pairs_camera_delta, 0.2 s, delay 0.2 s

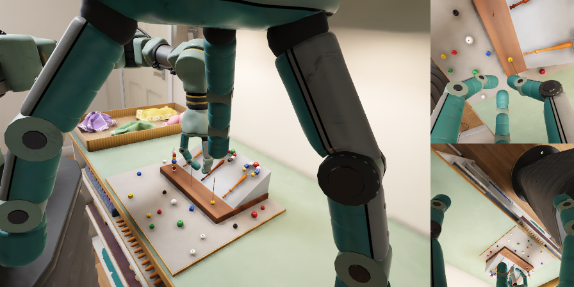R -9 33 141, -7 91 41, -79 -30 54, 142, tips 0 -82 147, 71 41 147, -71 41 147. L -29 53 612, 3 90 43, 69 -33 65, 15, tips 0 16 146, 13 -7 145, -13 -7 145. Base. Camera 448, 7 -91 -41

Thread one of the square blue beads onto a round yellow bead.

R: position x=+0 y=+0 z=+0 | L: position x=-40 y=+22 z=+3 rotation rx=+0.7 ry=-18.1 rz=-9.9 grip=+5 thumb thumb_x=+0 thumb_y=+1 thumb_z=+1 index index_x=+3 index_y=-1 index_z=+1 middle middle_x=-3 middle_y=-2 middle_z=+1 | base forward=+0 left=+0 turn_left=+0.0
